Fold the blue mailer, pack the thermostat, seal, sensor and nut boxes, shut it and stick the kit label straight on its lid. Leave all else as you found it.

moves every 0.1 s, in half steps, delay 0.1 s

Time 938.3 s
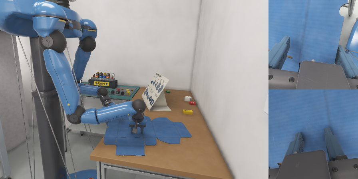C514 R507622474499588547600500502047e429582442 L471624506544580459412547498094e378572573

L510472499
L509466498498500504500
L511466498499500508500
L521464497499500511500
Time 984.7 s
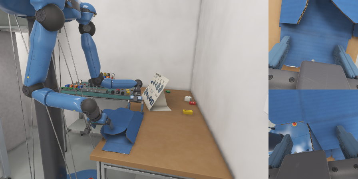C514 R458613465516579560598496479094e373552450 L504622546492591459402500519094e432558552

R490522503
hold
R495508504
L499506498
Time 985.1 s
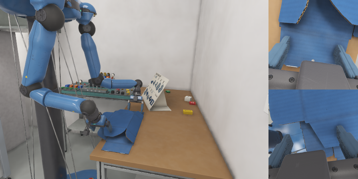C514 R456616465516581557598495479094e371551449 L504622546492591459402500519094e432558552

hold
hold
hold
hold
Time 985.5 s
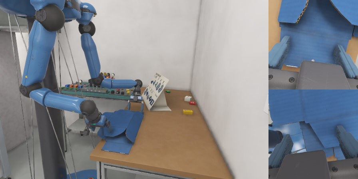C514 R456616465516581557598495479094e371551449 L504622546492591459402500519094e432558552

hold
R503488503507500505500
R508468501511498504500
R520444499517498501500
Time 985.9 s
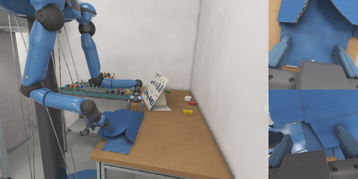C514 R456614465516579559598496479094e371551449 L504622546492591459402500519094e432558552

R530428498521500497500
R539426496526500496500
R546432495529500496500
R550440491529500496500
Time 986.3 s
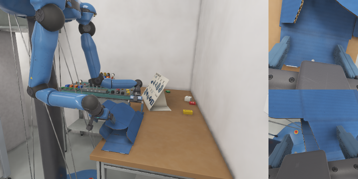C514 R463599464517569571598497479094e377554452 L504622546492591459402500519094e432558552

R551450488527498495500
R552454487527500495500
R553454488529500496500
R556462489527500495500
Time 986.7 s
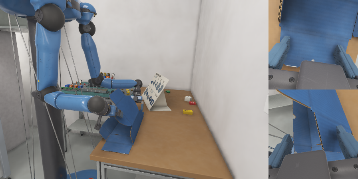C514 R474588462519552583598498478094e390557450 L504622546492591459402500519094e431558552

R560470487527500495500
R565480484527502498500
R567490479527502501500
R568500478525502502500
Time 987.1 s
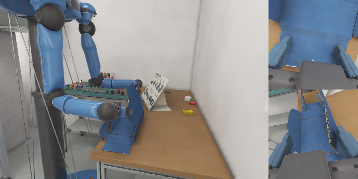C514 R487582459521533592598500478094e403559443 L504622546492591459402500519094e432558552

R565506478525504505500
R555506484522506510500
R545504488517506517500
R539502493514506522500
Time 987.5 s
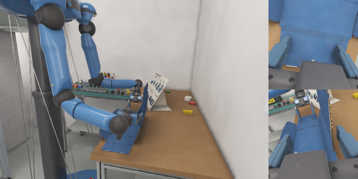C514 R501583454522516596597510476094e417559435 L504622546492591459402500519094e431558552

R537502494512506524500
R536502493512504524500
R536502493514504522500
R534502494513506521500
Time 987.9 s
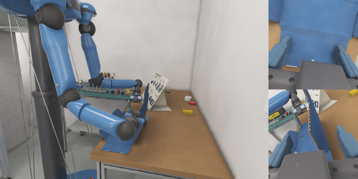C514 R509584453523510597592530475094e426557431 L504622546492591459402500519094e432558552

R534502494510506521500
R529504496509506519500
R526508499509506516500
R523508499507506515500
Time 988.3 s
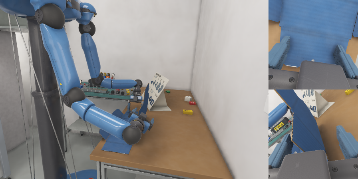C514 R515585452526506596585546475094e432555428 L504622546492591459402500519094e431558552

R520506496506504513500
R516506497505504512500
R513504497505504509500
hold
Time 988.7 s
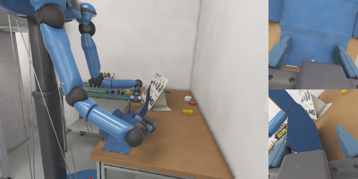C514 R519586451529503596580555474094e436554427 L504622546492591459402500519094e431558552

hold
hold
R498504486
R494508468
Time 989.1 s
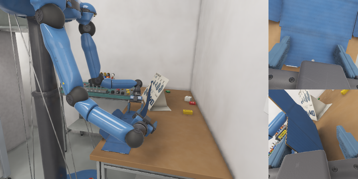C514 R520586450529503596579556474094e437554427 L504622546492591459402500519094e431558552

R488510452
R484512445497498500496
R484516461489492502500
R487522482480486501492
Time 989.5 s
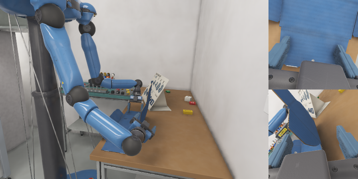C514 R517589440528504596579555474094e439552422 L504622546492591459402500519094e431558552

R488526492477482501500
R491526492476480500495
R491526492476480500500
R491526492474482501495
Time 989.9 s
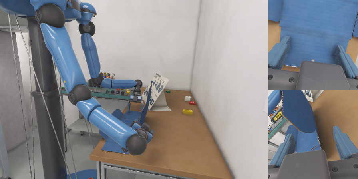C514 R514594437515521597583551476081e443550419 L504622546492591459402500519094e432558552

R492526497474482501500
R493526501476482500493
R493526504477482501500
R492524507477482501494
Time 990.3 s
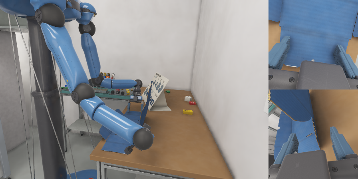C514 R512600437501539592586547479069e446548419 L504622546492591459402500519094e432558552

R492524507474482501500
R492524507476482500497
R494520505482486500500
R497514503487490500500
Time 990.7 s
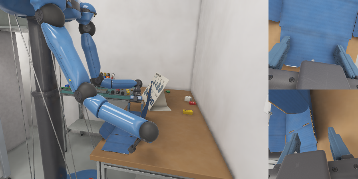C514 R510605438489554583588544482060e448548421 L504622546492591459402500519094e431558552

R498506501493496501500
hold
hold
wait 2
R501502502
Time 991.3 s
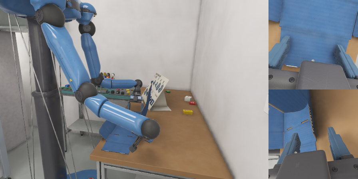C514 R510607438487558580588544483060e448548422 L504622546492591459402500519094e432558552

hold
hold
hold
R501506510500498500491
R499512520500498500471
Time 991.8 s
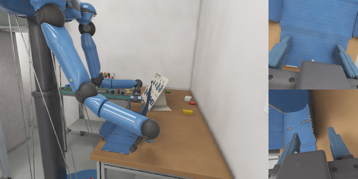C514 R510607439487558580588544483060e448548422 L504622546492591459402500519094e431558552

R496518532
R493524543500500500466
R492528546
R493528541500500500478
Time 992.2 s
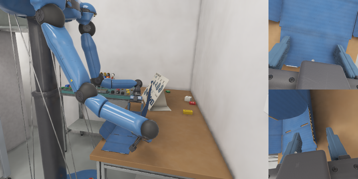C514 R509611445486558580588544484046e447549425 L504622546492591459402500519094e431558552

R493524532
R495518525
R499508514
R501502504
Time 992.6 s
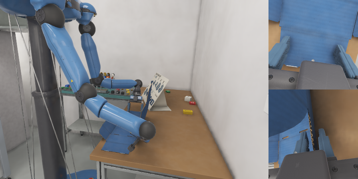C514 R507616453486558580588544484024e446550428 L504622546492591459402500519094e432558552

hold
R500500500500500500476
hold
hold
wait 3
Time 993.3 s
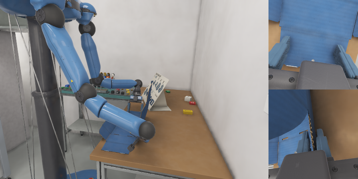C514 R507616453486558580588544484010e446550428 L504622546492591459402500519094e431558552

hold
hold
R498500501497506500500
R498498501494512502500
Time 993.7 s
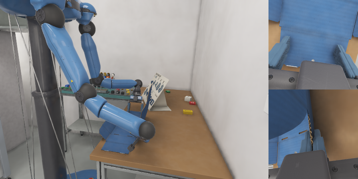C514 R507616453487558580588544483006e446550428 L504622546492591459402500519094e431558552

R497498503491516502500
R497498503489520502500
R494498502489526502500
R493498504487528503500
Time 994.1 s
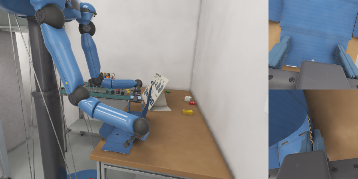C514 R507616454498564577584543467006e437554431 L504622546492591459402500519094e431558552

R494498505485530505500
R494498505484530503500
R494498508484530503500
R494498508484532503500
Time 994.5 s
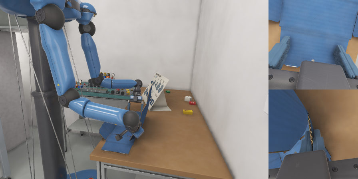C514 R505615454514572568573539444006e424558436 L504622546492591459402500519094e432558552

R494498508484532503500
R494498508485530505500
R495500510485530505500
R497500508484532503500
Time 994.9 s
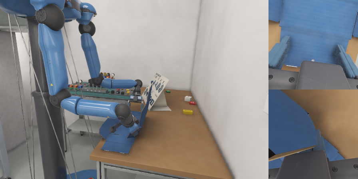C514 R504614456527580554555533423006e411559440 L504622546492591459402500519094e432558552

R497500508484530503500
R495498510485530505500
R495498510485532505500
R498500510484530503500
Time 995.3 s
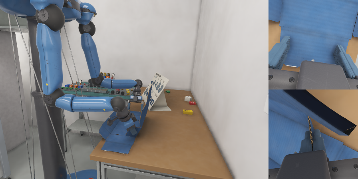C514 R503614457537586536533524409006e402559441 L504622546492591459402500519094e432558552

R498500510487526503500
R498498510490522503500
R501500507494512502500
hold
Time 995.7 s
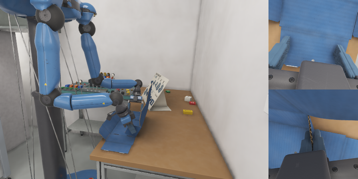C514 R503613459541589519513515402006e399559440 L504622546492591459402500519094e432558552

hold
hold
R500502506497506503500
R498502507493514504500
R499502508490520503500
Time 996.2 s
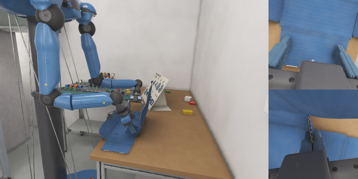C514 R503614459541589517510514402006e399559440 L504622546492591459402500519094e431558552

R501502510487524503500
R502500511485526505500
R502498511485528505500
R503500513485530505500
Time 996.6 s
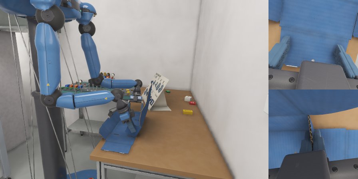C514 R503613460542591500491504401006e401559439 L504622546492591459402500519094e431558552

R505502512485530505500
R505504512485530505500
R503504510485530505500
R503502510485530505500
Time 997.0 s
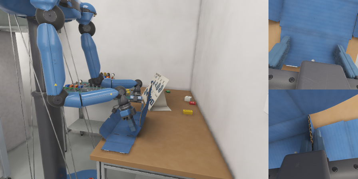C514 R503613462537591479466492406006e409559441 L504622547492591459402500518094e431558552

R505502512485532505500
R506502513485532505500
R506502513485530505500
R503502510488526505500
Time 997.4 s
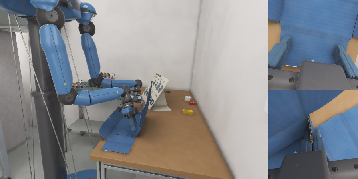C514 R504614464528588460444481419006e419559447 L504622547492591459402500518094e431558552

R502502509488522505500
R502502509491520505500
R502502509494516505514
R502502506497508503510
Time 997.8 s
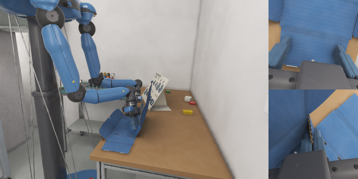C514 R505614465517584448430473434006e427556453 L504622547492591459402500518094e431558552

hold
R500500503
hold
hold
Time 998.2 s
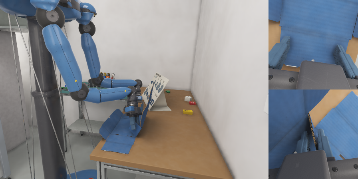C514 R505614466515583446428472437016e429556455 L504622547492591459402500518094e431558552

hold
hold
R497494503503494500503
R495484507506486500511
R491474511510478499500
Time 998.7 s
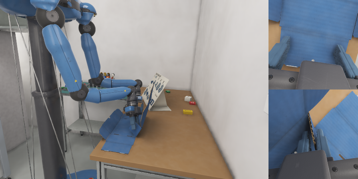C514 R505614466516584447429472435016e428556454 L504622547492591459402500518094e431558552

R486466512513474497519
R484458509513472497500
R480456504514472498506
R477462501513478500500
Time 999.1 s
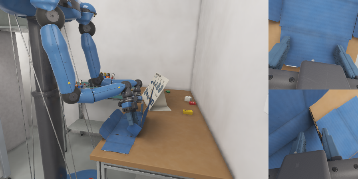C514 R502606468526587459443480421036e420558449 L504622547492591459402500518094e431558552

R476472500513490500503
R473484497513508500500
R469494492511524501504
R470500489510530502500
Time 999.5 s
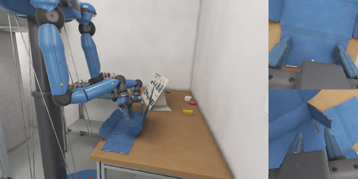C514 R496599468530591471448489415045e412559443 L504622547492591459402500518094e431558552

R471500491511532504504
R471500494511532504500
R469500495510530502503
R469500495511530501500
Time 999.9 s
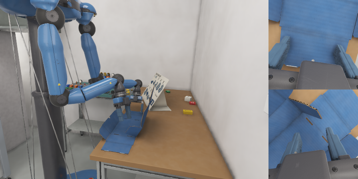C514 R489599466521594472430495429053e409559442 L504622547492591459402500518094e431558552

R471500494513530502504
R469498492511530504500
R468498493511530504504
R469498492513530502500
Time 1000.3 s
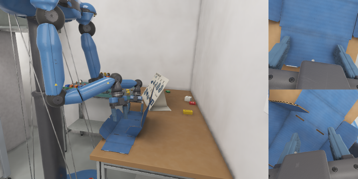C514 R482599465514596477415499447060e406559440 L504622547492591459402500518094e431558552

R471498494511530501503
R471498494510530502500
R471500494511530504504
R469500495513532502500
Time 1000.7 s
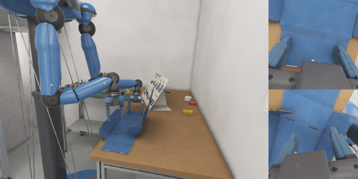C514 R475598463508598483405502468067e401559437 L504622547492591459402500518094e431558552

R468498493513530502504
R469498495511530504500
R469500498510530502503
R470500496511530501500
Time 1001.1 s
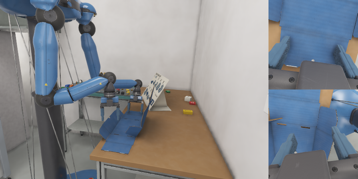C514 R468598462503600491400502491075e396559435 L504622547492591459402500518094e431558552

R471502494513530502500
R478512496510526502500
R485526497507520502500
R492536499
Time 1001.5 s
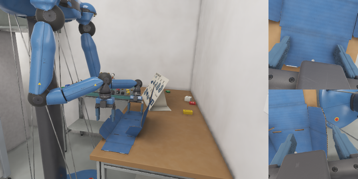C514 R462599461501600499401501514078e389557433 L504622547492591459402500518094e431558552

R498540501500502500505
R501526502500500500500
hold
hold
